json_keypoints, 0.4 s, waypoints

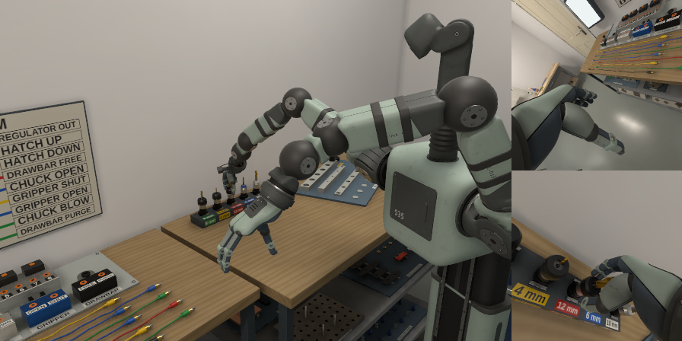R 348 -714 948, -1 1 -100, 6 -100 -1, 42, tips 13 12 104, 20 66 105, 5 66 105, -8 34 55. L 570 72 1155, 0 0 -100, -100 0 0, 81, tips 13 10 103, 18 -89 104, 3 -89 105, -11 -90 102. Base. Camera 804 720 1579, -34 -87 -35, -93 37 -3
{"right": {"points": [349.5, -714.6, 1067.6, 346.6, -683.1, 947.8, 350.3, -744.7, 947.5], "thumb": [12.7, 11.8, 104.2], "index": [19.9, 66.4, 105.4], "middle": [5.2, 65.8, 105.5], "ring": [-8.4, 34.0, 55.1]}, "left": {"points": [570.0, 71.7, 1275.2, 519.3, 71.7, 1155.4, 619.9, 71.7, 1155.0], "thumb": [12.6, 10.3, 103.3], "index": [17.7, -89.0, 104.3], "middle": [3.4, -89.5, 105.3], "ring": [-10.6, -90.1, 102.1]}, "base": [0.0, 0.0, 0.000]}

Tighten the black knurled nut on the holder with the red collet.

{"right": {"points": [347.3, -714.4, 1067.4, 322.0, -696.9, 947.3, 374.4, -730.5, 947.5], "thumb": [13.2, 11.8, 104.2], "index": [19.8, 66.5, 105.3], "ring": [-8.4, 34.0, 55.2]}, "left": {"points": [570.7, 72.1, 1274.7, 520.2, 72.0, 1154.8, 620.8, 72.0, 1154.6]}, "base": [-0.1, 0.1, 0.000]}
